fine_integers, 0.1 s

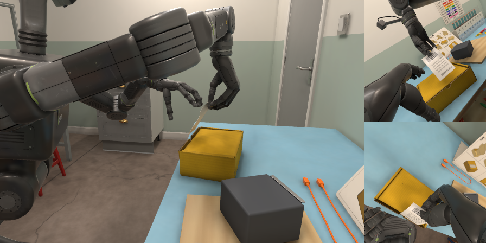R 528 -100 193, -45 29 -85, 71 -46 -53, 0, tips 13 42 124, 19 52 125, 4 51 125, -13 47 122, -28 49 109. L 474 34 143, 25 -47 -85, -57 63 -52, 96, tips 15 12 123, 21 -106 124, 3 -106 125, -13 -106 122, -28 -104 102. Base. Camera 260 -775 356, 24 93 -29, 97 -25 0
52765,-10003,19309,-23077,-12609,3613,0,1318,4171,12365,1899,5179,12512,431,5123,12480,-1253,4734,12174,-2786,4877,10892,47352,3366,14263,-10117,27662,-8364,9600,1514,1183,12312,2123,-10582,12413,349,-10627,12537,-1294,-10645,12186,-2804,-10415,10236,0,0,0

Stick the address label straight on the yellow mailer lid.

53020,-10074,18900,-22640,-13113,3108,0,1826,6420,11366,1932,3524,11715,472,4071,11879,-1252,4705,12172,-2772,4944,10888,47350,3369,14265,-10114,27661,-8352,9600,1513,1195,12337,2090,-10531,12444,355,-10648,12534,-1286,-10629,12187,-2760,-10356,10263,2,26,2
